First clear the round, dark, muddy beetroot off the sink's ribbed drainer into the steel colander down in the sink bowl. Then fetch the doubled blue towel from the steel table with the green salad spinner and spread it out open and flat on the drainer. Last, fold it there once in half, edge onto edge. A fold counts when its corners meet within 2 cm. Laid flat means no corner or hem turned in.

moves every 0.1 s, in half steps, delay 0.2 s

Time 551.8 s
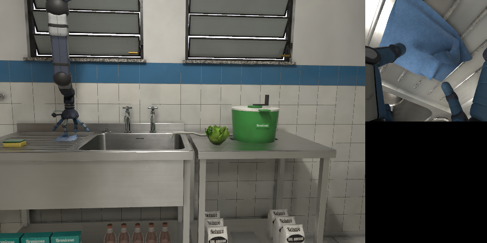C508 R322576660500600501510499600087t500449646i615500629m500552647r385500629e341492599

R504514517504498500500t500505499i498500502m500492498r503500503
R501518513t500502500i499500500m500498500r501500500
R499522508t500504500m500496500
R499518513t500501500m500498500
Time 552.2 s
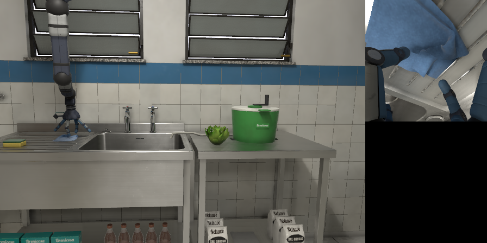C508 R323578665500600505507495600071t500456646i614500629m500543646r386500630e340492601

R499510517t500505499i500500499m500491498r500500499
R497500523t500501500i504500496m500499500r496500496
R495490522t500503500i504500496m500497500r496500496
R497486518t500499501i506500495m500503501r494500495
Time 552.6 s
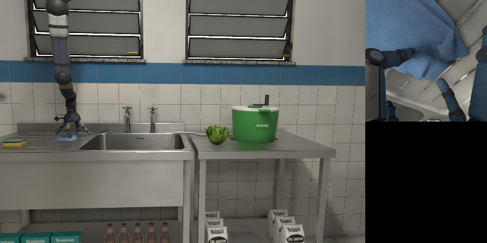C508 R323581668500600505507495600062t500460646i609500634m500538645r391500634e339491606

R496484520
R496484520i503500498r497500498
R495486522i502500498r498500498
R497490523i501500499r499500499
